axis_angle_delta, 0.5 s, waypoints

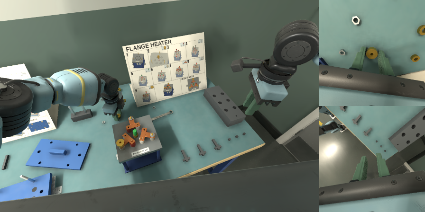R 379 -321 252, 0 -1 -100, 96 -29 0, 23. L 576 141 16, 1 0 -100, 95 -30 1, 30. Base. Head -7 50. Camera 121 -9 613, 63 -8 -77, -12 -99 0

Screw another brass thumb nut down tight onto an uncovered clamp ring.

right position: 0.0 0.0 0.0
left position: 0.0 0.0 2.7; gripper: 0.0
base: 0.0 0.0 0.0
